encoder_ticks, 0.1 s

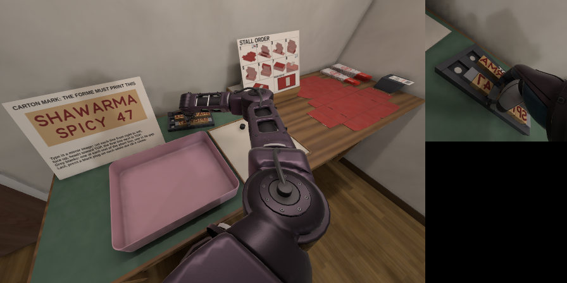R joints 77 62 -92 82 49 -60 73, 567 -408 31, 0 0 -100, 79 -61 0, 16, tips 13 20 104, 13 60 105, 5 37 60, -8 34 54, -18 33 49. Torso joints 605. Base. Head -49 49. Camera 102 -63 523, 43 -50 -75, -76 -65 0
2927,2752,998,2986,2605,1361,2883,16,13,20,104,13,60,105,5,37,60,-8,34,54,-18,33,49,605,0,0,2048,1488,2601

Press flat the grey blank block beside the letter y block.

2927,2752,998,2987,2605,1361,2884,19,12,17,105,12,61,105,5,37,62,-8,34,56,-18,33,50,605,0,0,2048,1489,2601
